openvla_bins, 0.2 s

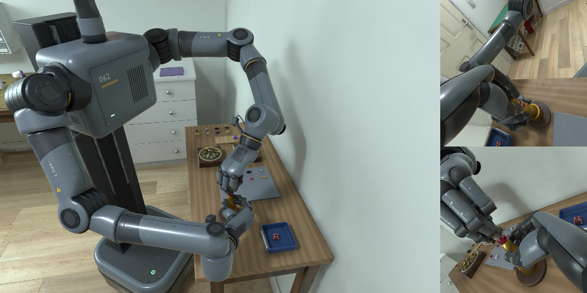R 37 172 785, -28 -34 90, 96 -17 23, 16, tips 16 29 124, 25 60 125, 6 63 124, -14 43 56. L 32 118 752, 0 81 59, 66 -44 60, 10, tips 17 -33 123, 25 -61 124, 6 -58 125, -13 -40 67. Base. Camera 1441, 0 -81 -59

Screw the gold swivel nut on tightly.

128 128 128 128 128 128 3 128 128 128 128 128 128 128 128 128 128 128 128 128 129 128 128 132 131 24 128 131 128 128 129 128 128 125 127 128 128 128 128 128 128
